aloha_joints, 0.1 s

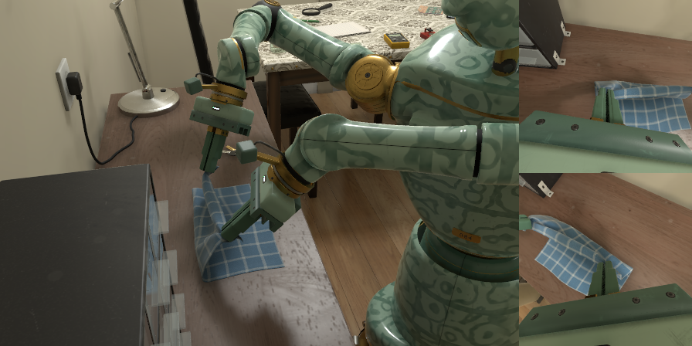R joints 64 109 -29 131 112 -72 53, 501 -418 889, 55 2 -83, 2 -100 -1, 2. L joints 131 -17 -101 60 -101 53 -165, 629 -263 888, 41 -56 -72, -81 -59 -1, 2. Torso joints 92. Camera 1085 144 1388, -67 -51 -54, -58 81 -4
[2.293, -0.297, -1.758, 1.043, -1.765, 0.922, -2.884, 0.02, 1.117, 1.901, -0.499, 2.282, 1.963, -1.263, 0.933, 0.02, 0.092]

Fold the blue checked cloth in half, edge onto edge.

[2.244, -0.307, -1.760, 1.008, -1.848, 0.774, -2.789, 0.02, 1.196, 1.902, -0.627, 2.249, 1.814, -1.096, 0.854, 0.03, 0.092]
